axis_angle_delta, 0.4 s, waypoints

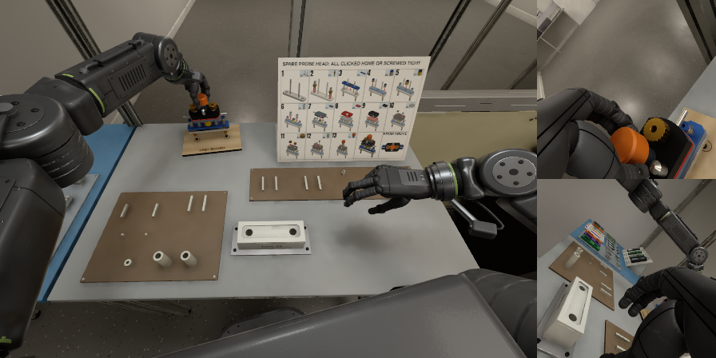R 289 -242 165, 16 39 -91, 36 83 42, 48, tips 13 9 104, 20 69 105, 5 70 105, -8 34 56, -18 32 50. L 731 49 152, 0 1 -100, -89 45 0, 26, tips 12 -20 104, 21 -58 105, 5 -59 105, -8 -34 48, -17 -32 45. Base. Head -13 53. Camera 127 -18 535, 58 -13 -80, -23 -97 0

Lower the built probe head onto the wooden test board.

right position: -0.1 0.0 0.0; gripper: 4.8; thumb: 0.0 0.0 0.0; index: 0.0 0.0 0.0; middle: 0.0 0.0 0.0; ring: 0.0 -0.1 -0.1; little: 0.0 0.0 0.0
left position: -0.1 0.0 -0.6; rotation: -0.18 -0.92 0.36 0.1; gripper: 1.2; thumb: 0.3 -2.5 -0.8; index: -0.3 1.4 -0.4; middle: -0.1 1.2 -0.4; ring: 0.0 0.0 0.0; little: 0.0 0.0 0.0
base: 0.0 0.0 0.0
head: 0.1 -0.1
